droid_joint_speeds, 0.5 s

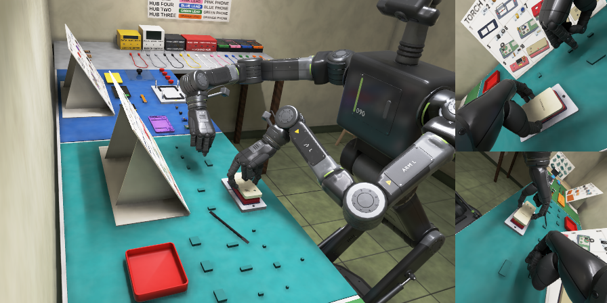R joints 69 50 -67 82 106 -74 -62, 499 -235 60, 0 -1 -100, 5 100 -1, 0, tips 21 44 80, 18 47 124, 6 44 75, -10 40 66, -23 38 60. L joints 56 5 -69 104 17 -103 69, 440 -64 46, 1 3 -100, -100 6 -1, 49, tips 15 -14 124, 24 -77 126, 6 -77 125, -10 -43 56, -22 -42 51. Torso joints 278. Base. Camera 949 719 634, -43 -77 -47, -90 43 12

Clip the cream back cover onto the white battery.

[0.00, 0.00, 0.00, 0.00, 0.00, 0.00, 0.00, 1.00, 0.000, 0.000, 0.000, 0.000, 0.000, 0.000, 0.000, 0.000, 0.000, 0.000, 0.000, 0.000, 0.000, 0.000, 0.000, -0.02, 0.01, 0.00, 0.00, -0.01, 0.04, 0.01, 0.65, 0.000, 0.000, 0.000, 0.000, 0.000, 0.000, 0.000, 0.000, 0.000, 0.000, 0.000, 0.000, 0.000, 0.000, 0.000, 0.000, 0.000, 0.000, 0.000]
